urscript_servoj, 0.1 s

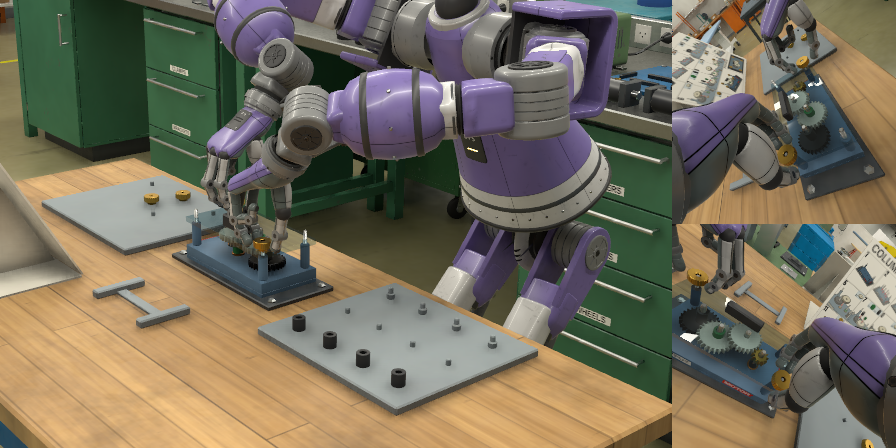R joints 144 36 -123 128 57 -68 103, 475 -86 93, 0 -1 -100, 100 -2 0, 33, tips 15 23 124, 24 71 126, 6 71 126, -10 40 64. L joints 122 41 -99 86 119 -56 -46, 551 91 92, 0 1 -100, -14 99 1, 32, tips 15 -23 124, 24 -70 125, 6 -70 125, -10 -40 64. Torso joints 404. Base. Camera 1408 1311 662, -59 -73 -34, -78 63 1
servoj([2.5170, 0.6213, -2.1409, 2.2364, 0.9915, -1.1851, 1.7932]) # right
rq_move(167) # right
set_thumb([0.015, 0.023, 0.124]) # right
set_index([0.024, 0.071, 0.126]) # right
set_middle([0.006, 0.071, 0.126]) # right
set_ring([-0.010, 0.040, 0.064]) # right
servoj([2.1306, 0.7112, -1.7270, 1.4982, 2.0685, -0.9766, -0.8054]) # left
rq_move(169) # left
set_thumb([0.015, -0.023, 0.124]) # left
set_index([0.024, -0.070, 0.125]) # left
set_middle([0.006, -0.070, 0.125]) # left
set_ring([-0.010, -0.040, 0.064]) # left
set_torso([0.404])
set_base([0.000, 0.000, 0.0000])

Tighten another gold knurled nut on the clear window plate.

servoj([2.5359, 0.7440, -2.1762, 2.2331, 0.9810, -0.9219, 1.3914]) # right
set_ring([-0.010, 0.040, 0.066]) # right
servoj([2.2655, 0.7667, -1.9063, 1.6905, 1.8537, -0.7302, -0.2664]) # left
set_index([0.023, -0.070, 0.125]) # left
set_middle([0.006, -0.071, 0.125]) # left
set_ring([-0.010, -0.040, 0.066]) # left
set_torso([0.403])
set_base([0.000, 0.000, -0.0001])
